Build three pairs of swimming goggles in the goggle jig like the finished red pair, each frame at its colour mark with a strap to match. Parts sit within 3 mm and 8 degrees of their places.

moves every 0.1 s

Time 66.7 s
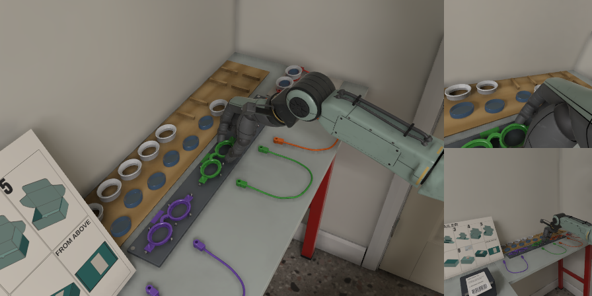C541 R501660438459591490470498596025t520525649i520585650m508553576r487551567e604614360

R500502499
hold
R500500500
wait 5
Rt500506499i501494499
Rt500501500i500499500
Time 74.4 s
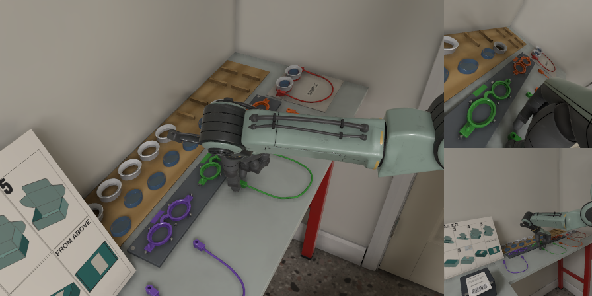C541 R509662416500600499542501591009t519536649i521576650m508552590r487549580e583593368

hold
Ri499500500
hold
R500500499i500499500
R500500498502500499500t501504499i501495499m500500499r500500499
Rt501507499i501492498m500500496r500500496
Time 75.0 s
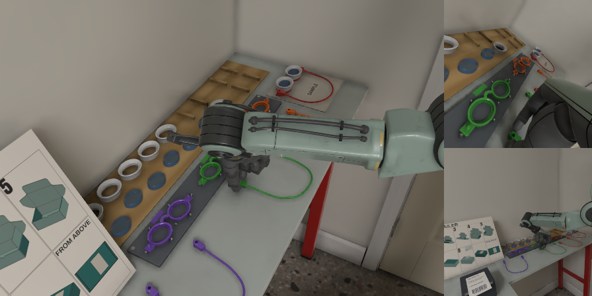C541 R509662415500600500542500591007t519537648i521575650m508552589r487549580e583593368

R499500499t501507498i501493498
Rt500498501i500502501m500500501r500500501
R500500500t500498501i500502501
Rt500502500i500498500m500500501r500500501
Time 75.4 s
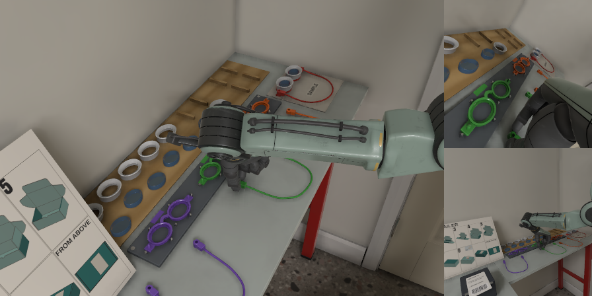C541 R508663415500600500542499591004t520539648i522572650m508552588r487548579e582593368

Rt500507498i501493498m500500496r500500496
Rt500507498i501493498r500500496
Rm500500496r500500496
Rm500500496r500500497
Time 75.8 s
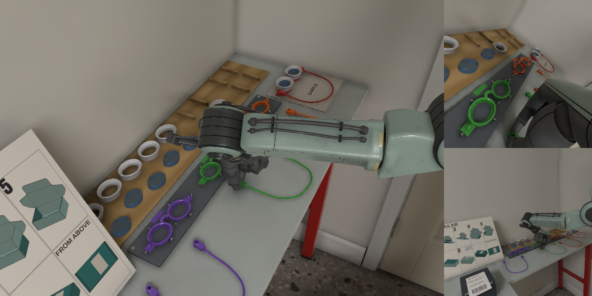C541 R509663415500600500542500591000t520542648i522569649m508552585r487549575e582593368

Rm500500496r500500497
Rm500500496r500501497
Rm500500496r500501497
hold
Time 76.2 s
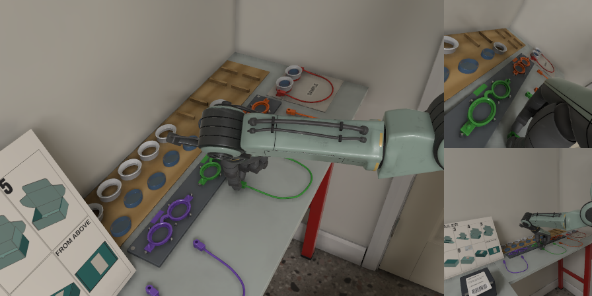C541 R509663415500600500542500591000t520542648i522569649m508552579r487550570e582593368

Rt501505499m500501497r500501497
R500499500
R500498500
R500497500m500501499r500502499
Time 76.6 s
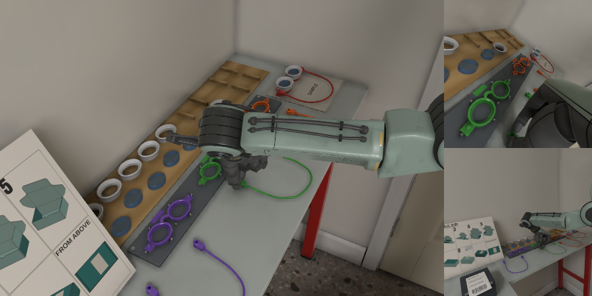C541 R509662415500600500542500591000t520542648i522569649m508553577r487550568e582593368

R500496500
R500495500
R500495500
R500496500
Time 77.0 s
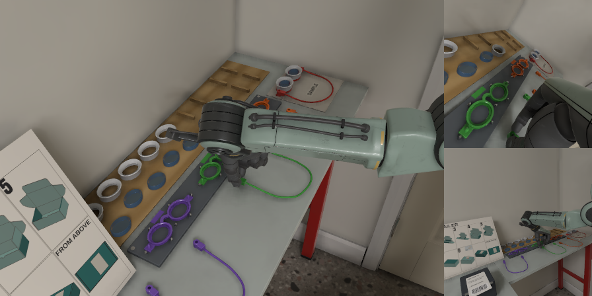C541 R508660415500600500542500591001t520542648i522569649m508554576r487552567e583593368

hold
R500499500
hold
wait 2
R497495500
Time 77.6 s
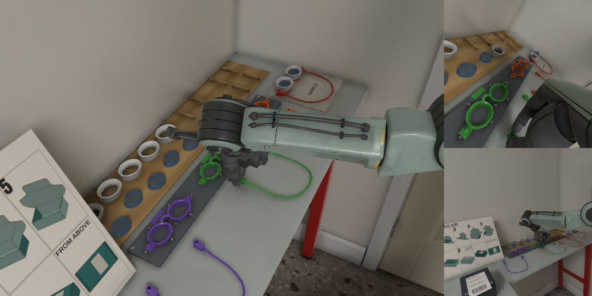C541 R508659415500600500542500591001t520542648i522569649m508554576r487552567e583593368

R492491500
R484490500501500500500
R478492500501500499500
R474495499
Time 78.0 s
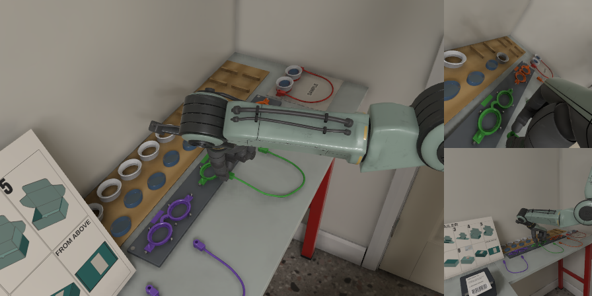C541 R502656415501600501542498591001t520542648i522569649m508554576r487552567e577592368

R473498499500500499500
R477500499
R482502499501500500500
R487503500
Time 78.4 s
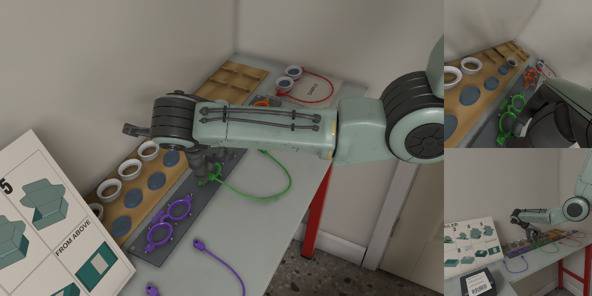C541 R491656415502600502542497591001t520542648i522569649m508554576r487552567e566589370

R492503500500500500500
R496502500
hold
hold
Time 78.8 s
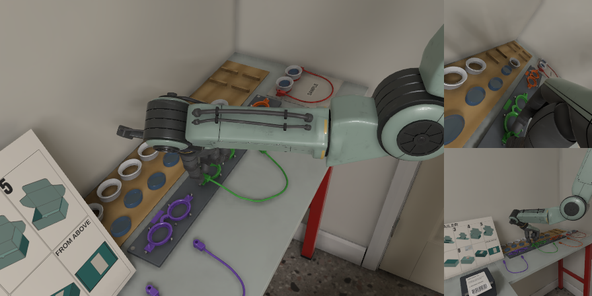C541 R490657415503600502542497591001t520542648i522569649m508554576r487552567e563588370

hold
hold
R501500501
R501501502
R500502502
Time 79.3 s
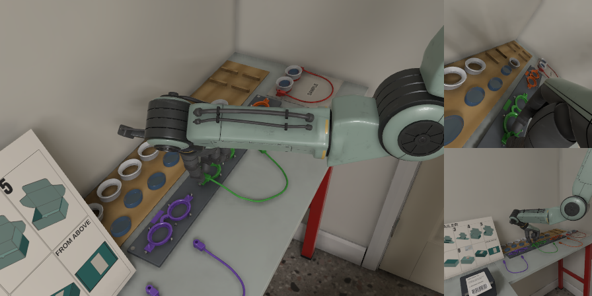C541 R490657415502600502542497591001t520542648i522569649m508554576r487552567e563588370

R500502500
R500503500
R500503500
R500503500
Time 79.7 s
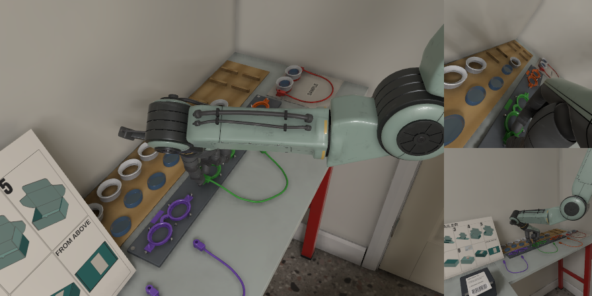C541 R490658416502600502542497591001t520542648i522569649m508554576r487552567e563588370

R500503500
R500502500
R500502500
R500502500
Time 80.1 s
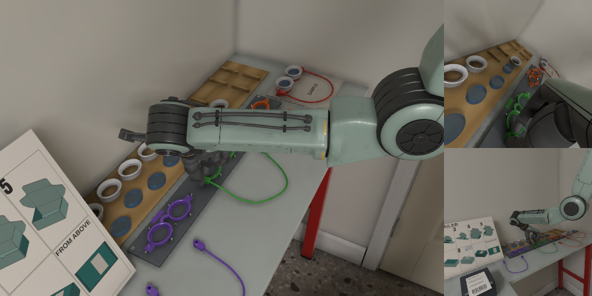C541 R490659416502600502542497591001t520542648i522569649m508554576r487552567e563587370

R500502500
hold
hold
R500502500t502508498i501493498r500499501
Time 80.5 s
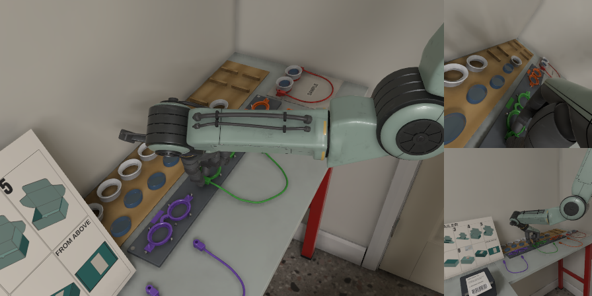C541 R490659415502600502542497591001t520542648i522569649m508554576r487552567e563587370

R500503500t502516495i502485495m500499501
R500504500t503523492i504479492
Ri504478491
R501504500m500501499
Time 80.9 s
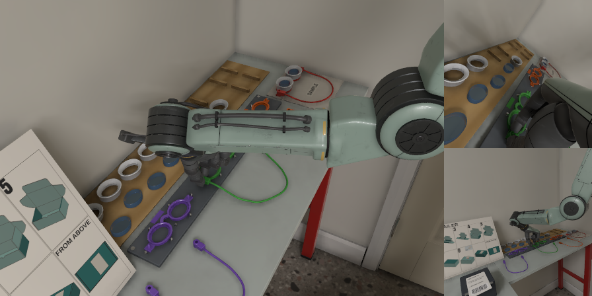C541 R490660415502600502542497591000t520543648i524569650m508553577r487551568e562587370

R501505500i502478491r500500499
hold
R501505500
hold
hold
R502506500t505522492
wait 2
R502504500t505520493i503481492
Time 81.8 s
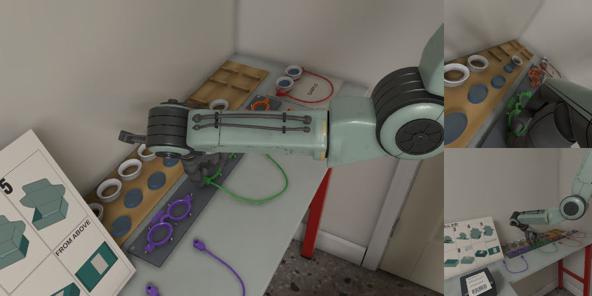C541 R489660416502600502542497591000t519543648i523568649m508554576r487551567e562587370

R502502500t505516494i502484494r500501500
R502502500t504514495i501486495
R501501499t504512496i501488496
Rt503511497i501489497
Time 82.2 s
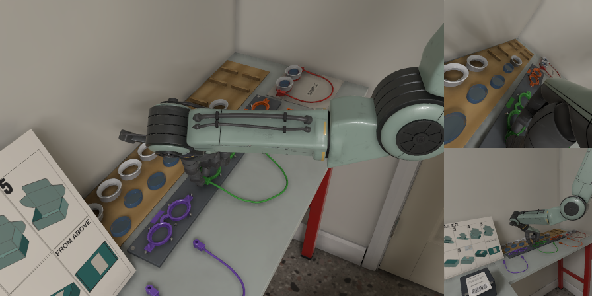C541 R490660415502600502542497591000t521543648i522569650m508554576r487552567e563587370

Rt503510497i502490497
Rt502509498i501491497
hold
R501501500t502508498
Ri501492497
R501500500
R501499500
R500498500
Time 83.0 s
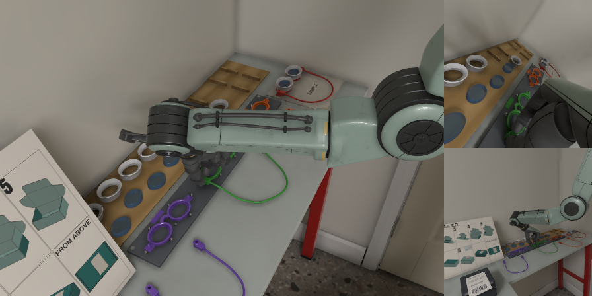C541 R490659415502600502542497591000t521543648i522569650m508554576r487552567e563588370

hold
hold
R500500500
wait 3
R500501500t501506498i501494498
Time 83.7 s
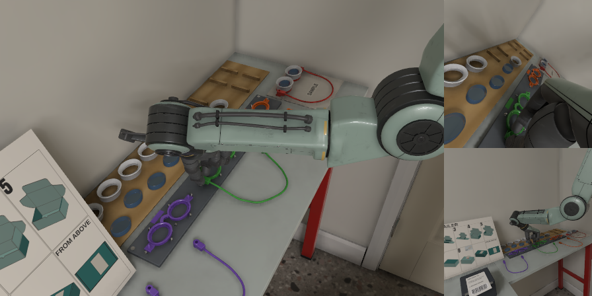C541 R490659415502600502542497591000t521543648i522569649m508554576r487552567e563587370

Rt500502499i500498499
Rt500499500i500501500
hold
Rt501499500i500501500
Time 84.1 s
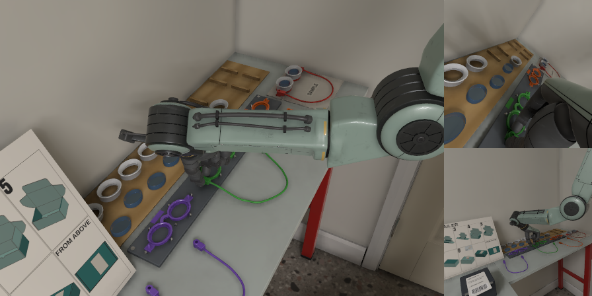C541 R490659415502600502542497591002t521541648i522570650m508554576r487552567e563587370

Ri500501500
Rt500497500i499503500
hold
Rm500499502r500499502
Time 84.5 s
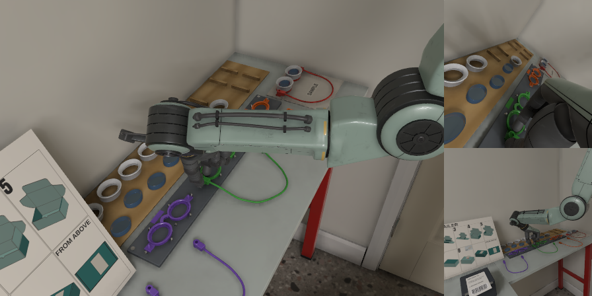C541 R490659415502600502542497591006t521538648i521573650m508554576r487552567e563587370

Rt500498500i500502500m500501505r500498506
Rt499499500i500502500m500500506
Rt499499500m500497507r500499506
Rm500498507r500499506
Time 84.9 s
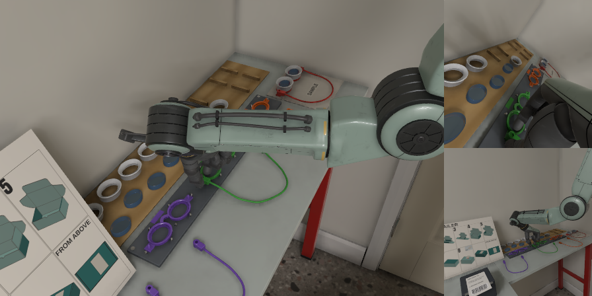C541 R490659415502600502542497591007t520537648i521575650m508552583r487550574e563587370

Rm500499506r500499506
Rm499501504r500499504
R500499500m500500503
R501493501m500500502
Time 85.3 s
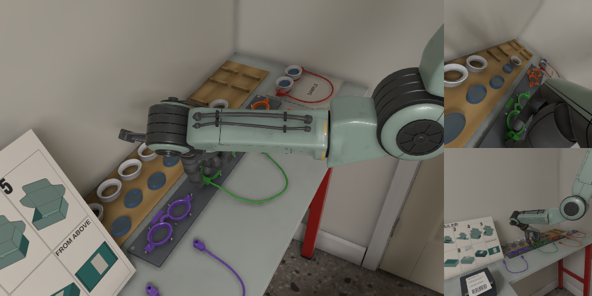C541 R490659415502600502542497591008t520537648i521575650m508552589r487549579e563587370

R504487504
R511486510500501500500i500501500
R518488516500503500500
R521493519500508500500
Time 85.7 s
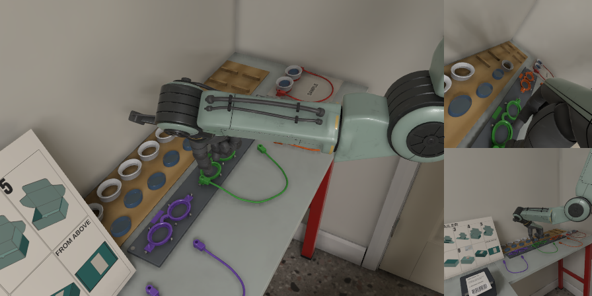C541 R494653419502600502544497590008t520537648i521576650m508552590r487549579e567589371

R520498519500512500500
R519502518500513500500
R519502517500514500500
R519501517500514500500
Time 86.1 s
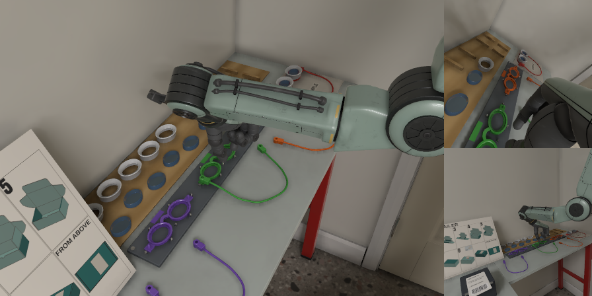C541 R504653428501600501563498578008t520537648i521576650m508552590r487549579e569589374

R519501517500514500500
R518501517500514500500
R518500516500514500500
R518502516500513500500
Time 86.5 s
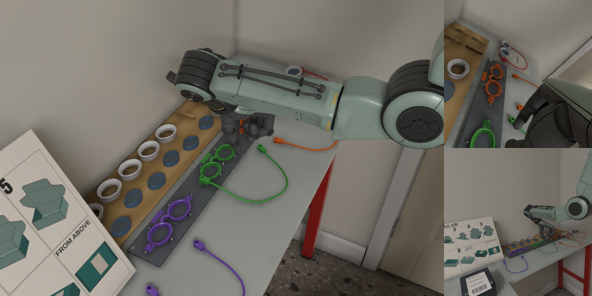C541 R513654436501600500578499563008t520537648i521576650m508552590r487549579e568589377

R519506517500511500500
R518509516500506500500
R515510513
R511508510
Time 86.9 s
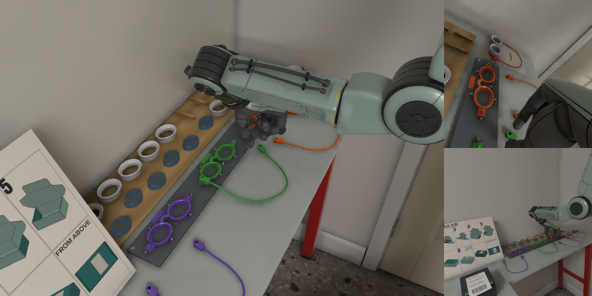C541 R519657442501600500583500556008t520537648i521576650m508552590r487549579e570589380

R507505506
R503502502
R501501501
hold
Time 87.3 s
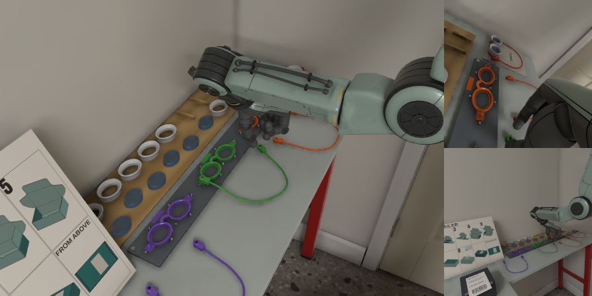C541 R521659444501600500583499556008t520537648i521576650m508552590r487549579e571589380

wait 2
R501501500
R501502500
R501503499
R502504499
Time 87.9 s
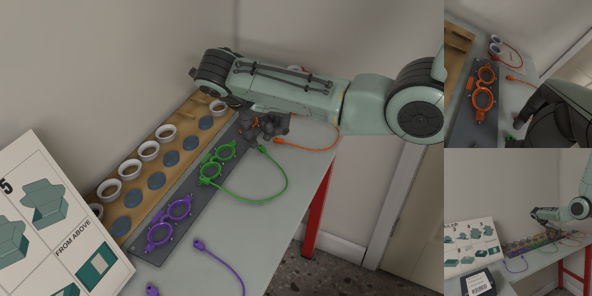C541 R522659444501600500583499556008t520537648i521576650m508552590r487549579e571589380

R502506500501501500500
R501506500
R499504500500500500500
R499503500
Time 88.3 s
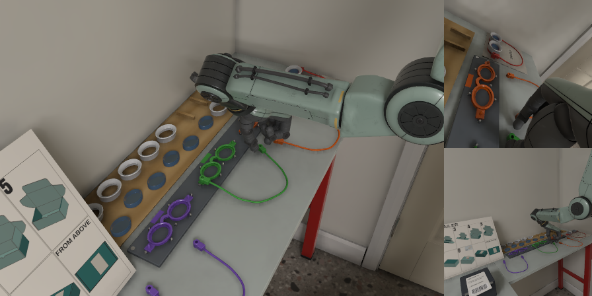C541 R522662443501600501583499556008t520537648i521576650m508552590r487549579e571589380

hold
R500501500
hold
R500500500
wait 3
Rt499499501
hold
Ri499501500
Rt500501500i500498501
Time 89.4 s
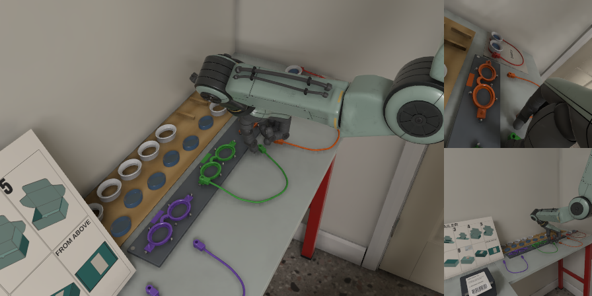C541 R522662444501600501583499556008t520537649i521576650m508552590r487549579e571589380

Rt500504499i500498500m500500499
Rt501509498i501493499m500500496r500500497
R501500500t500501500i500499500m499500500r500500501
Rt500502500i500497500m500500501r500500501
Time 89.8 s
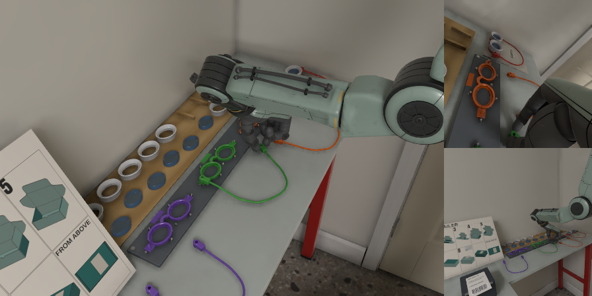C541 R522662444501600501583499556002t520542648i521573650m508552588r487549579e571589380

R500500500t500499500i500499500
Rt500505499i501494499m500500499r500500498
Rt500507498i501493498m500500496r500500496
hold
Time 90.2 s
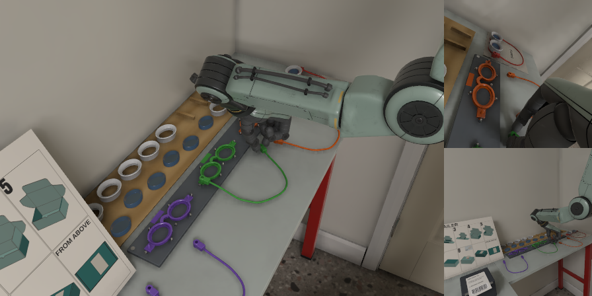C541 R522662443501600501583499556000t520543648i522570650m508552588r487549578e571589380

Rm500500496r500500496
Rm500500496r500500497
Rm500500496r500500497
Rm500500496r500501497
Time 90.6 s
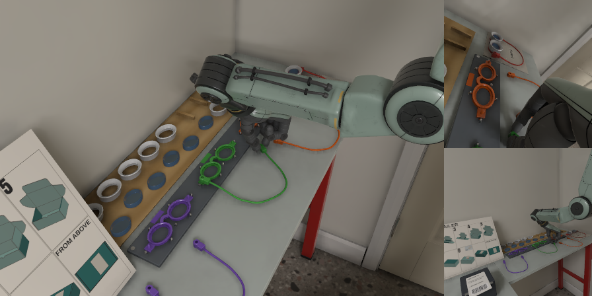C541 R522662444501600501583499556000t520543648i522570650m508553582r487549573e571589380

R500497500m500500496r500501497
R500491500
R497487500500499500500m500500497r500501497
R493485501500497500500
